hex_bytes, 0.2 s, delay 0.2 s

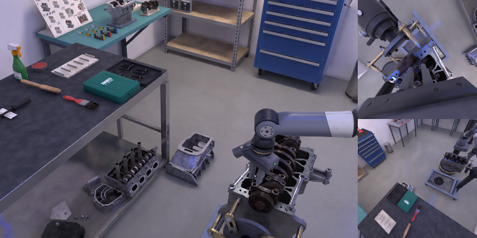R 264 834 808, 0 100 0, -60 0 80, 22. Base. Camera 1864, 1 60 80, 100 -2 0

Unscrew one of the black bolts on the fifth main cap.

800800800800800800FFF800800800
